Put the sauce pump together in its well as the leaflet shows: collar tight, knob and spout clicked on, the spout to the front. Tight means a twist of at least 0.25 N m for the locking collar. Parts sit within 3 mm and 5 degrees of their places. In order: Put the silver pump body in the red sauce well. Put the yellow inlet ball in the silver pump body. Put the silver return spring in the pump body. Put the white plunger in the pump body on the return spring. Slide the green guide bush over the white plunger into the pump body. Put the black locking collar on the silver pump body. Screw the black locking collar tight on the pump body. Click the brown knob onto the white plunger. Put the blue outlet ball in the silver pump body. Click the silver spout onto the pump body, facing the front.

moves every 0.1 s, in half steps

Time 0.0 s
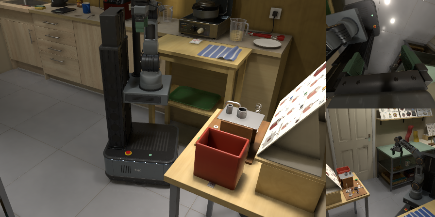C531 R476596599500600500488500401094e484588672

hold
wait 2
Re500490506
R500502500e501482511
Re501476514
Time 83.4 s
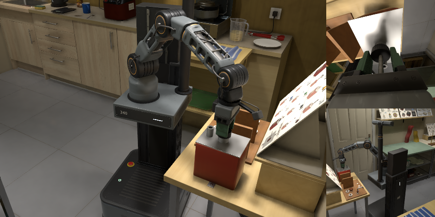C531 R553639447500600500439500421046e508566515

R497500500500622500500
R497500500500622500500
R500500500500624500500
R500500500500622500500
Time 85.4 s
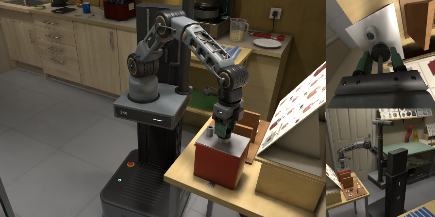C531 R553639447500600500569500573047e508567515

hold
R500500500500492500500
R500498500500454500500
R500496500500412500500
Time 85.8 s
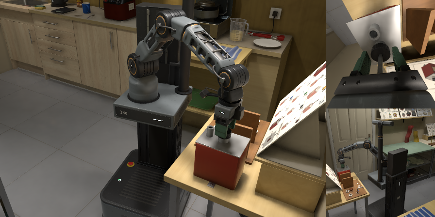C531 R554639447500600500558500581056e508567515

R500496500500390500500
R500498500500386500500
R498498499500386500500
R497500500500388500500
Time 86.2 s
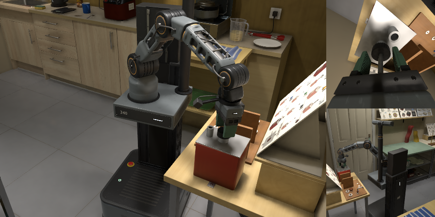C531 R553638447500600500471500596056e508567515

R499500502501388498500
R500500500501386498500
R500500500500386500500
R500500500500386500500
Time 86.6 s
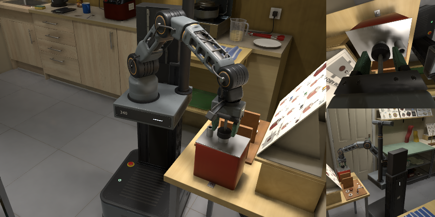C531 R553639447500600500409500542056e508567515

R500500500500388500500
R500500500500388500500
R499500502500386500500
R500500500500386500500
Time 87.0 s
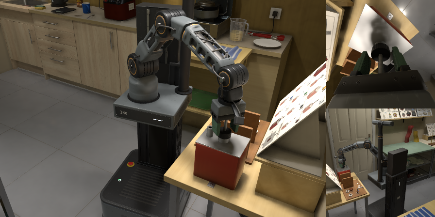C531 R553638447500600500408500462056e508567515

R500500500500388500500
R500500500500388500500
R499504502500386500500
R500506500500386500500
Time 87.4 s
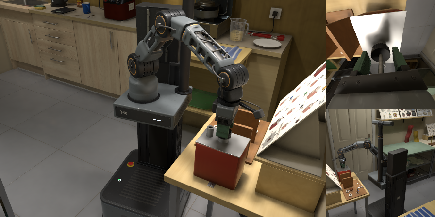C531 R553639447500600500466500406056e508567515

R500506500500388500500
R500502500500394500481
R499500502500432500500
R500500500500474500500
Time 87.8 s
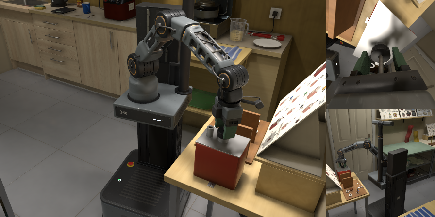C531 R553640447500600500526500403053e508567515

hold
hold
hold
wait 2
R500500500500546500500
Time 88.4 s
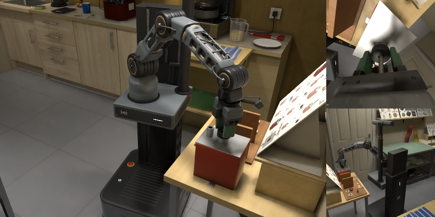C531 R553640447500600500526500404046e508567515

R500500500500594500500
R500500500500614500500
R500500500500614500500
R500500500500614500500
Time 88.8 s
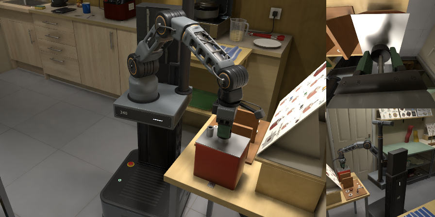C531 R553640447500600500454500411046e508567515

R500500500500610500500
R500500500500586500500
R500500500500562500500
R500500500500550500500
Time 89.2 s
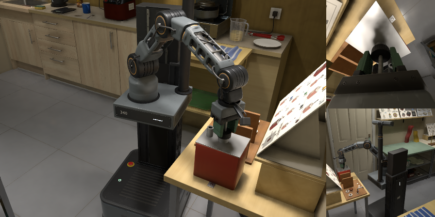C531 R553640447500600500412500453046e508567515

R500500500500544500500
R500500500500528500500
R499500502500512500500
hold
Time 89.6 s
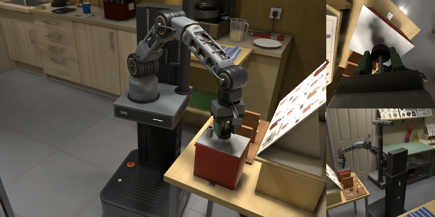C531 R553640447500600500403500477045e508567515

hold
R499500502500508500500
R499500502500516500500
R499500502500520500500
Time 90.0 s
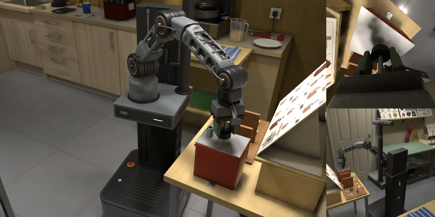C531 R553640447500600500402500481045e508567515

R499500502500518500500
R499500502500512500500
R500500500500508500500
hold
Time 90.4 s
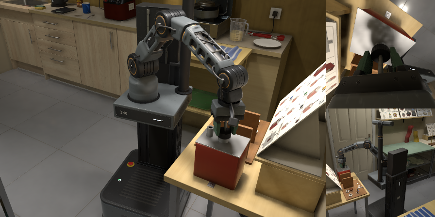C531 R553640447500600500401500488045e508567515

hold
R500500500500504500514
R500500500500504500511
hold
hold
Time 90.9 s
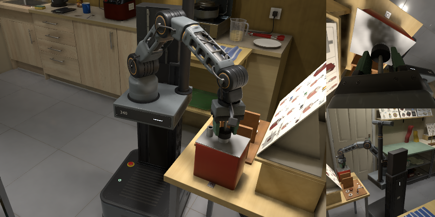C531 R553640447500600500401500489054e508567515

hold
hold
hold
hold
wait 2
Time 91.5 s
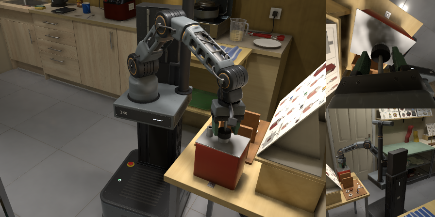C531 R553640447500600500400500490056e508567515

R499468502
R500436503500500500503
R510414516500494500500
R521420534500484500500
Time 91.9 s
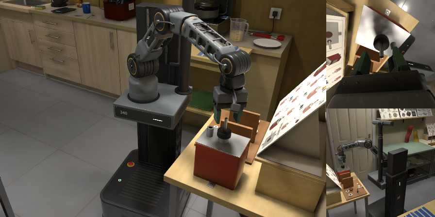C531 R555626449500600500401500487056e507564517

R535454561500474500500
R545498586500466500496
R552524594500462500500
R552528594500460500500
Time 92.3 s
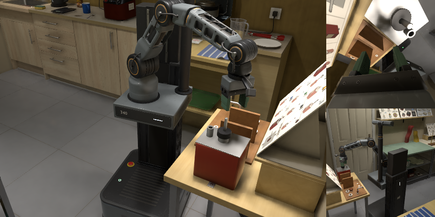C531 R564626467500600499407500463059e508559527

R550530592502462501506
R551532591502462501500
R553532589501462498500
R551532591501462498500
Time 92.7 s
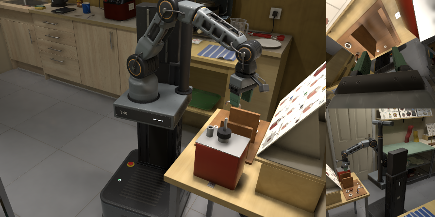C531 R575633486500600500421500438055e510557534

R550534592500462500500
R553536592500462500500
R550542587501464498500
R543552579501468498500
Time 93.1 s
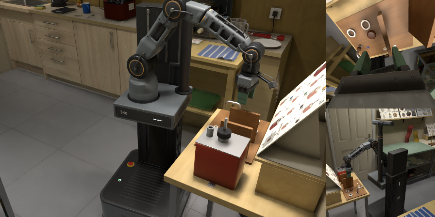C531 R586641505500600500441500419055e515558540

R535570561500476500500
R526588543500482500500
R514598520
R506598505
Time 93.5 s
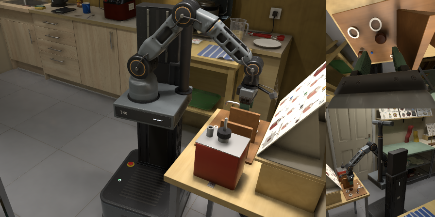C531 R591657513500600499450499413055e524563541

R500578500
R498554499
R498526499
hold
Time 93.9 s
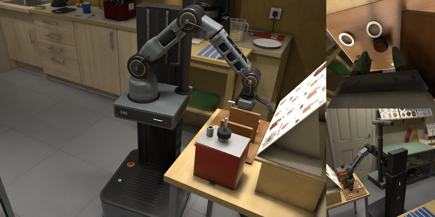C531 R591670513500600500450500413055e529568539

R500500500
hold
R500502500
R500518500
R500536500
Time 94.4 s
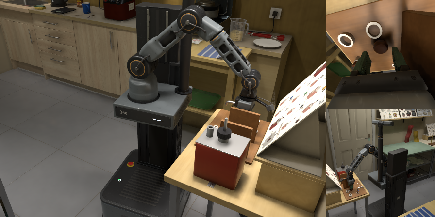C531 R591671513500600500450500413055e530568538

R497544500
R497540500500498500460
R499530502500498500460
R502522501500500500460
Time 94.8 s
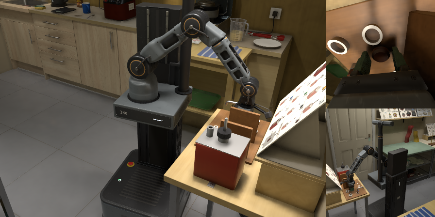C531 R591680513500600500451500413055e533572537

hold
hold
R500500500500500500460
R500500500500500500460
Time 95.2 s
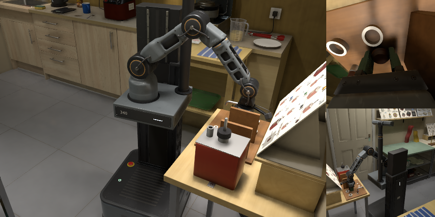C531 R591681513500600500450500413040e534573537

hold
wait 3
R498478499
R498456499
R498442499
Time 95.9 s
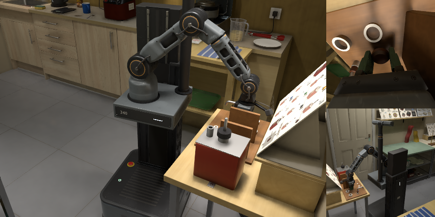C531 R591677513500600500450500413040e532571537

R500442500
R500442500
R500442500
R500440500
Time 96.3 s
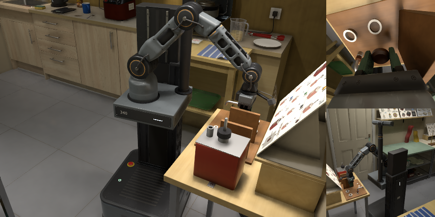C531 R591663513500600500450500413040e526565539

R498440499
R497440497
R494442492
R485442474
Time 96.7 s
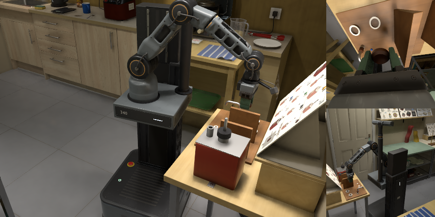C531 R590651512500600500450500413040e521561541

R475444455
R465450430
R455456414
R447458408
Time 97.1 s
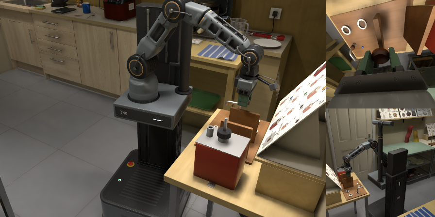C531 R581639496500600500450500413040e515558538

R446458406
R449458409
R449456409
R450456410
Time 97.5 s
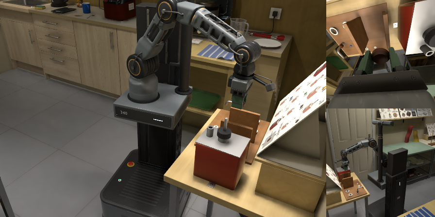C531 R570630477500600500450500413040e510558532

R450458410
R449458409
R449460409
R450460410
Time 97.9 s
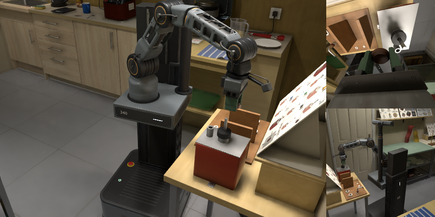C531 R560621458500600500450500413040e507560524

R454468419
R467492443
R482516472
R495518490
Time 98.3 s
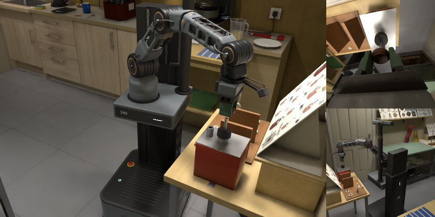C531 R554621447500600500450500413040e507564518

hold
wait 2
R500502500
R500508500
R500512500
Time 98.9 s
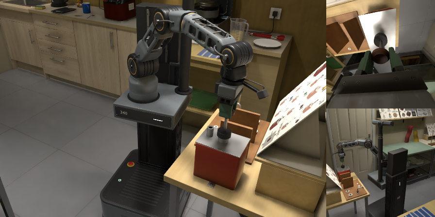C531 R554622447500600500450500413040e507564517

R500512500
R500510500
R500510500
R500510500
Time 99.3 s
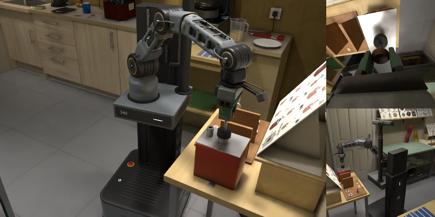C531 R553624447500600500450500413040e507564517

R500514500
R500512500
R499510502
R500512500
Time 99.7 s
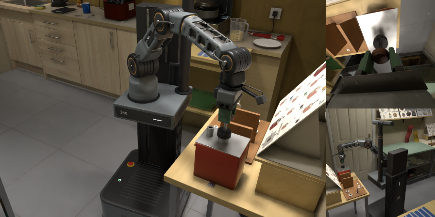C531 R553626447500600500450500413040e507564517

R500516500
R500516500
R501500498
hold
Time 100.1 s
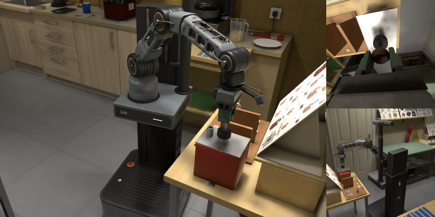C531 R553626447500600500450500413040e507564517

hold
hold
hold
hold
R502484501
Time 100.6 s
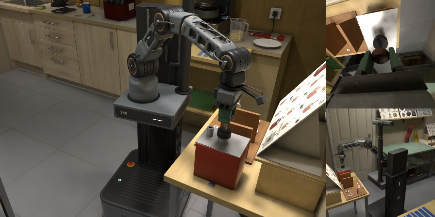C531 R553626447500600500450500413040e507565517

R503470500
R502468501
R500478500
R500486500
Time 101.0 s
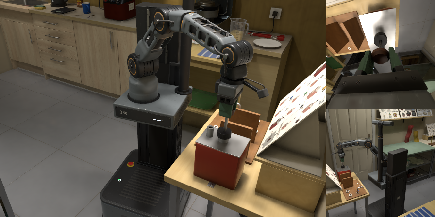C531 R554620447500600500450500413040e507564517

hold
hold
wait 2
R500512500
R500528500
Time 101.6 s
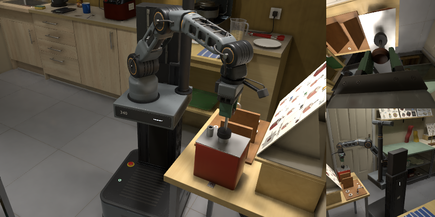C531 R554620447500600500450500413040e507564517

R500532500
R501524498500500500514
R502512501500500500513
hold
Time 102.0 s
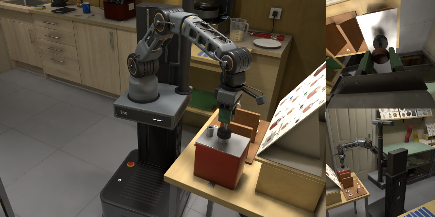C531 R554626447499600500450500413040e507565517

hold
hold
hold
hold
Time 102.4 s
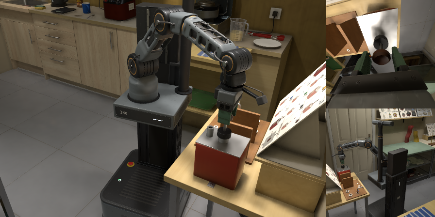C531 R554626447500600500450500413053e507565517

hold
R499468502
R504442511500506500472
R516452545500524500500
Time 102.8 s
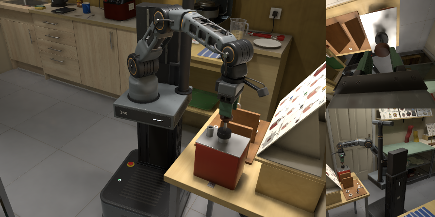C531 R554620448500600500449500414045e507564518

R528484581500542500500
R534508599500550500500
R532522601500552500500
R534530599501554498500
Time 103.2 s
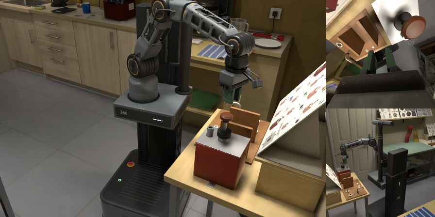C531 R561621469500600499420499440025e505557530

R532532601501554498500
R531532602500554500500
R532532601502554501500
R534532599501554498500
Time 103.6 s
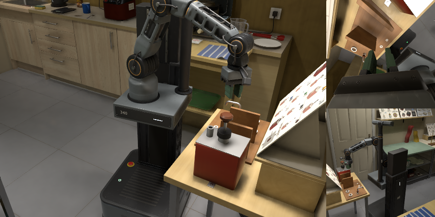C531 R568628491499600500403499476025e504553539

R534530599501554498500
R535532604501554498500
R538532606500554500500
R537530605500554500500
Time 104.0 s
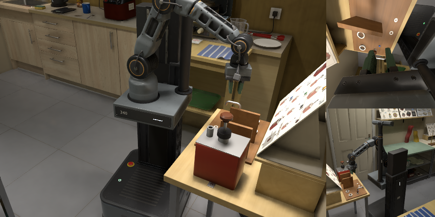C531 R576635513500600499401500515025e505552546

R535530601501554498500
R532536593501550498500
R528542581503544500500
R518546550503528500500
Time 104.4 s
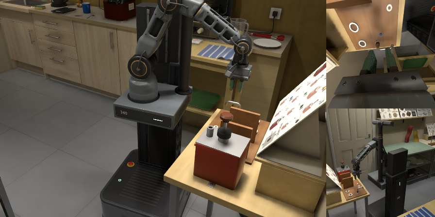C531 R582643532500600500412500547025e509553551

R507546516
R500530500500502500500
hold
R500500500
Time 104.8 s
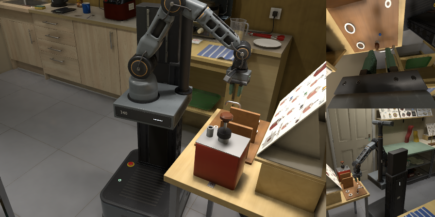C531 R582648533499600500413500549025e513554551

hold
R501504498
R503522500
R504544501
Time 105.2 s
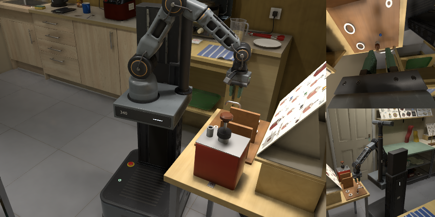C531 R583650532500600500413500549025e514555550

R503562503
R502568501
R499570502
R499570502
